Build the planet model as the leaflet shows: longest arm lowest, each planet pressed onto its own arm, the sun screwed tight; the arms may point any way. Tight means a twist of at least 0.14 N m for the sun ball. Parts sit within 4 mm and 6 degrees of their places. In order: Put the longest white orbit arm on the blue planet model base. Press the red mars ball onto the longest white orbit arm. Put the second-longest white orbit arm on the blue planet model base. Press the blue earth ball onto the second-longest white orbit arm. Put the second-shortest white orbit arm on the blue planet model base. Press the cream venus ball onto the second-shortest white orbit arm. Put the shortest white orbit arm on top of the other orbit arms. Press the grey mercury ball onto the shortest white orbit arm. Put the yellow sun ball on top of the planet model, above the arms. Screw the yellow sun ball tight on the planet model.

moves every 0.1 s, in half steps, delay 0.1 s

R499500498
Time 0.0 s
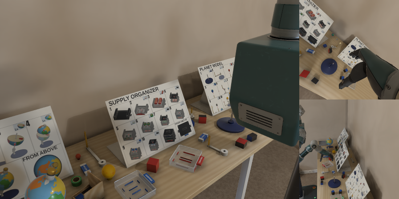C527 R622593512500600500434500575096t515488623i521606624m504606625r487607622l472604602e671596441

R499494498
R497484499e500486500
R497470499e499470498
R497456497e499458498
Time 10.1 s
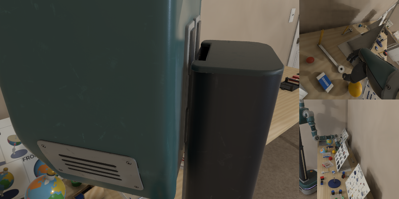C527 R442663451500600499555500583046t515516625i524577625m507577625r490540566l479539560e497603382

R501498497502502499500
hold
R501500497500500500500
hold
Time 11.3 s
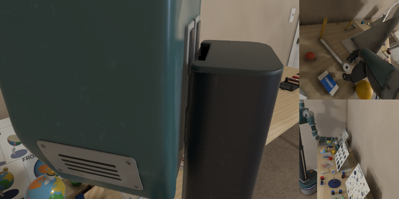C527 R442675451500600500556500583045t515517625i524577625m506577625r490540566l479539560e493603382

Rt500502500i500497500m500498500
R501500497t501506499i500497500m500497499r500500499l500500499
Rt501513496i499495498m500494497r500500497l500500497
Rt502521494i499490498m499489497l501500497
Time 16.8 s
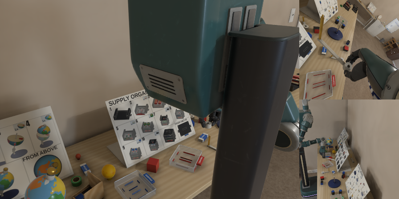C527 R558634457500600500590500543024t514528624i524567625m506567625r490543556l478542551e588592382

B498477467
B499484478
B500493490
hold
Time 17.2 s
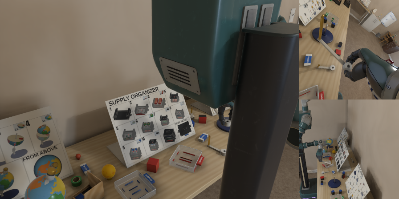C527 R577634459500600500594500533024t514528624i524567625m506567625r490543556l478542551e598593381

hold
hold
hold
hold
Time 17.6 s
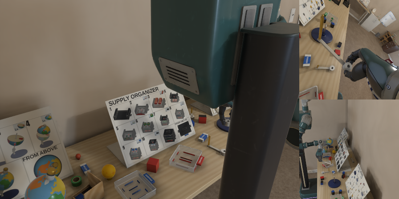C527 R577634459500600500594500533024t514528624i524567625m506567625r490543556l478542551e598593381

hold
hold
hold
R503502510
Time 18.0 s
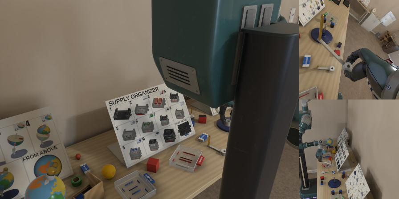C527 R577634460500600500594500533024t514528624i524567625m506567625r490543556l478542551e599592381

R511504522
R522508543
R530510564502502499500
R536508581502506499500e503512564
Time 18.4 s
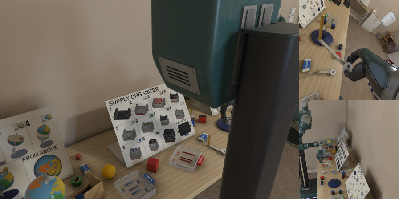C527 R581635466500600500594500533024t514528624i524567625m506567625r490543556l478542551e599593385

R541504592502508499500e505510576
R545504599502510499500e500508582
R545506599504510501500t503517495i499490497e496506581
R543506598504510501500e494502581
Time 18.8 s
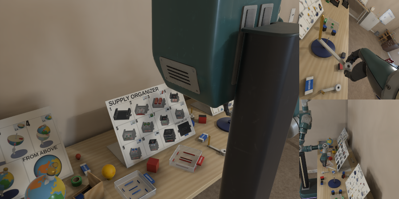C527 R590637487500600501596500527024t514528624i524567625m506567625r490543556l478542551e599596400

R541506598502508499500e491498586
R541504598502506499500e492492588
R540504596504506499500e493488584
R535506585e492484576
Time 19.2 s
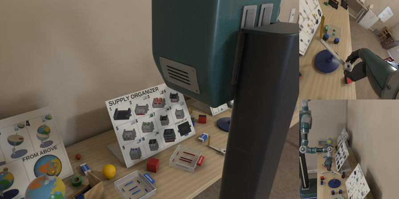C527 R600639508500600502598500521024t515528624i524567625m506567625r490543556l478542551e597595419

R528508571502502499500
R522512552502502499500
R518516536
R509518516
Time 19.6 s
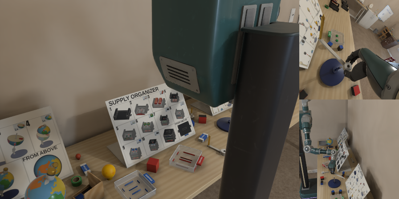C527 R606641523500600503598500519024t515528624i524567625m506567625r490543556l478542551e595592433

R503514503
R499506496t502515496i498492497m500493498
Rt501512498i498493498m500495499
R499500496
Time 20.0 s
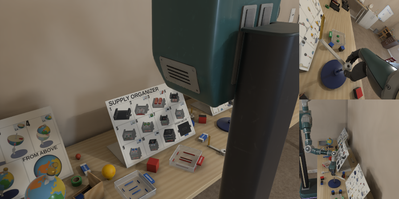C527 R607644525500600503598499519024t515528624i524567625m506567625r490543556l478542551e594592435

Rt501512497
Ri499493498
R499506498498500501500
R499516498496500499500
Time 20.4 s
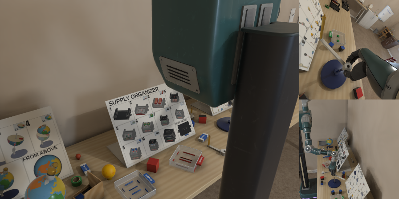C527 R607644525500600503598499519025t515527624i523567625m506567625r490543556l478542551e594592435

R499522498496500499500
R499522498
R499522496
R498520494500500500500
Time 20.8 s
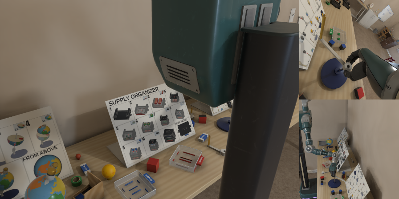C527 R607649525500600500598500519025t515527624i523567625m506567625r490543556l478542551e592592436

R499524496
R499532498
R499548496t501513497m500494498
R499560496
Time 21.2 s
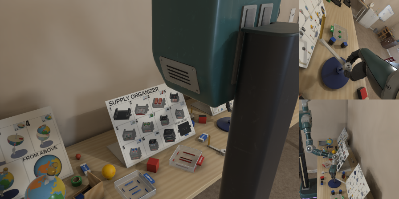C527 R607656524500600500598500519025t515527624i523567625m506567625r490543556l478542551e591593437

R497560499
R499548498t501515496i499492498m500493498
R499530498t502517495i499491498m500492497
R499518498t503518495m500491497
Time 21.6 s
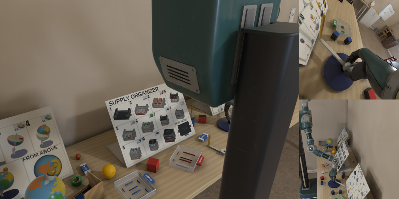C527 R607668524500600500598500519025t514528624i523567625m506567625r490543556l478542551e587593439

hold
R499500498i499491497
hold
hold
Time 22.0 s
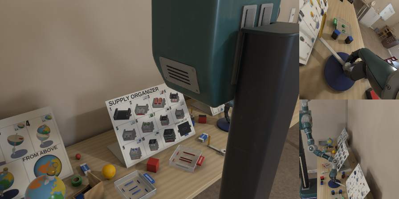C527 R607670524500600500598500519024t514528624i524566625m506567625r490543556l478542551e586593440

Rt502514496i499493498m500494497
Rt501505499i500498499m500498499
Rt500499500i500501500m500501500
Rt500499500i500501500m500501500
Rt500498500i500502500m500502500
Rt500498500i500502500m500502500
Rt501494500i500506500m500505500r500499501l500499501
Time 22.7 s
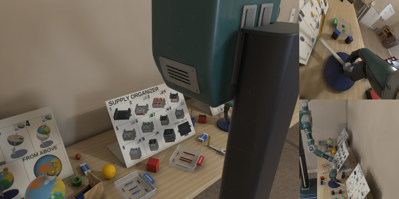C527 R607670525500600500598500519028t514525624i524568625m506569625r490543556l478542551e585593440

R499498496t501491500i500508500m500509500r500497503l500500503
Rm500506500r500498506l500499503
Rr500499504l501497504
Ri500501501r500500503l501498504
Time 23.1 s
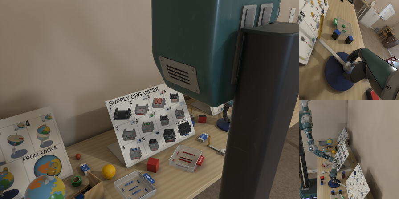C527 R606670525500600500598500519044t515518624i524576625m506577625r490540559l478541554e585593440

Rr500501504l500499504
hold
R499486496r500500502l500500502
R499472496r500500502
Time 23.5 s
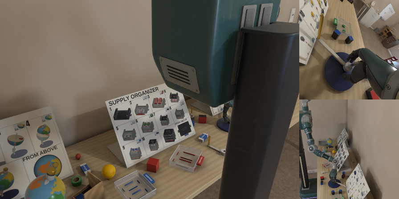C527 R606670525500600500598500519046t515516624i524577626m506577625r490541564l478539558e585593440

R499448496500496500500e526496488
R498424494500492500500r500500501e536494482
R500402492500488500500e543492476
R501390491500484500500e545490478
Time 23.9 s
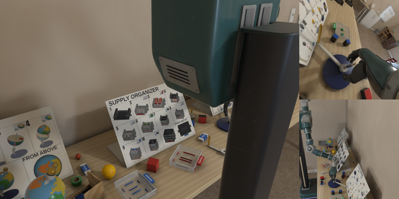C527 R606660524500600500598500522046t515516624i524577626m506577625r490541566l478539559e590593436

R501388491500482500500e547484483
R501390491498482501500e546480488
R503390491498480501500e544478493
R503390491500480500500e542476495
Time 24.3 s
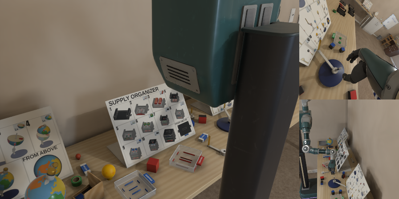C527 R606636523500600500594500534046t515516624i524577626m506577625r490541566l478539559e600590431

R501394491500480500500e540474500
R501404491500482500500e533474504
R502420493498484501500e527476506
R503438495498488501500
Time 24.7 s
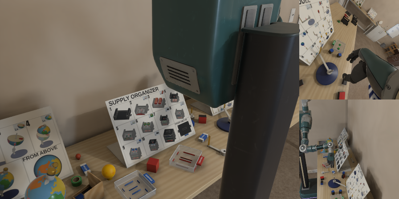C527 R607614521500600501588499547046t515516624i524577626m506577625r490541566l478539559e609585431

R501456497500492500500
R499472498500494500500
R499486498
hold
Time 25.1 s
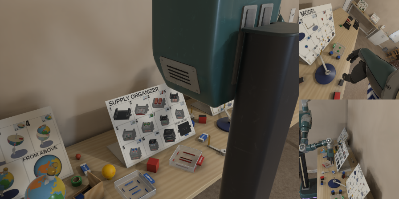C527 R607604521500600500585500553046t515516624i524577626m506577625r490541566l478539559e612582432

hold
hold
hold
R499498496
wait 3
B500501502
R499498496 B500501507
B500502516
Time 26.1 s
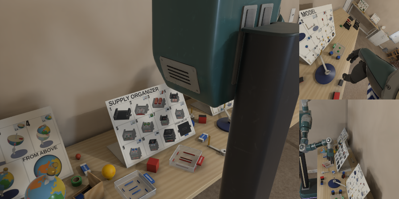C527 R607604521500600500584500554046t515516624i524577626m506577625r490541566l478539559e612582432

B500503525
B499504533
B499505540
B499506547
